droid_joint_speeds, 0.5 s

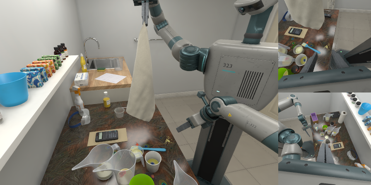R joints 70 135 -16 109 151 -105 -13, 143 -484 1479, 46 29 -84, 44 -90 -7, 2. L joints 82 7 -100 132 68 -53 14, 260 -167 1009, -24 -52 -82, -91 42 0, 64. Torso joints 796. Camera 862 -38 1508, -73 -50 -46, -56 83 0

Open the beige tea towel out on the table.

[0.00, 0.00, 0.00, 0.00, 0.00, 0.00, 0.00, 0.98, 0.00, 0.00, 0.00, 0.00, 0.00, 0.00, 0.00, 0.50, 0.000]
